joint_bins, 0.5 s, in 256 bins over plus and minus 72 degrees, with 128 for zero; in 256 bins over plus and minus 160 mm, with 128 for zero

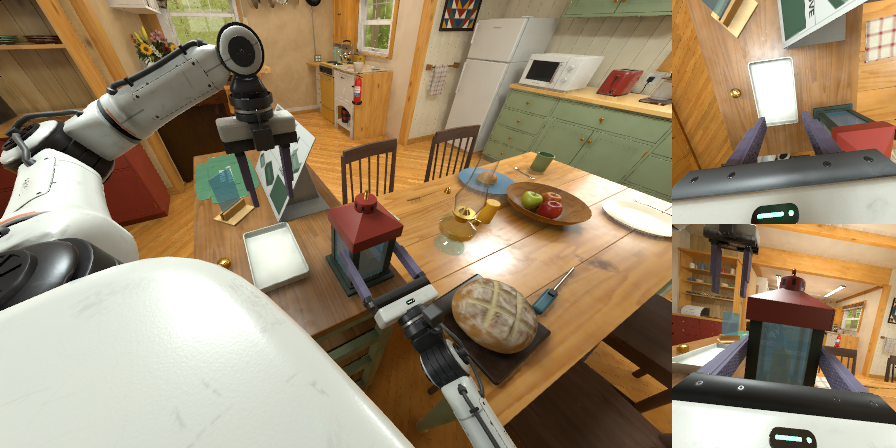R joints 29 4 -66 81 -13 12 -139, 439 259 110, 33 93 17, 94 -33 0, 112. L joints 101 90 -76 113 100 -113 96, 327 453 217, 0 0 -100, 95 -32 0, 66. Torso joints 404. Base. Head 45 41. Camera 130 59 500, 53 53 -66, 70 -71 0

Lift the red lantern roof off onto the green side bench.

128 128 128 128 128 128 128 209 138 107 125 118 132 123 142 132 129 128 128 128 128 128
